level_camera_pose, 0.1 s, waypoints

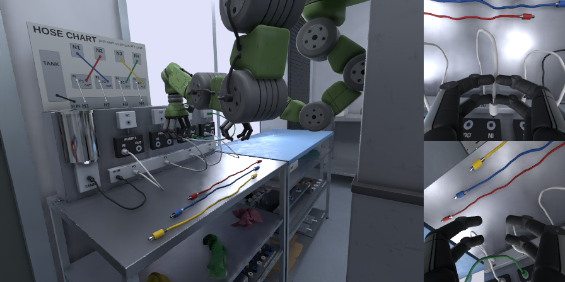R 92 167 910, -16 98 13, -92 -10 -37, 36, tips 18 -26 131, 18 26 131, -18 26 131, -18 -26 131. L -140 144 841, 0 100 -1, -62 -1 -78, 1, tips 19 9 130, 18 -8 130, -18 -9 130, -18 9 130. Base. Camera 1163, -1 18 98, 100 5 0
R523542478484598513408490463036t500500500i500500500m500500500r500500500 L465536460500600499438499422001t500500500i500500500m500500500r500500500 B500500500

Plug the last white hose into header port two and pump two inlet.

R523542477484598513408490462035t500501500 L456543469502600498436500423000t500495496i500509495m500509495r500492495 B501500500
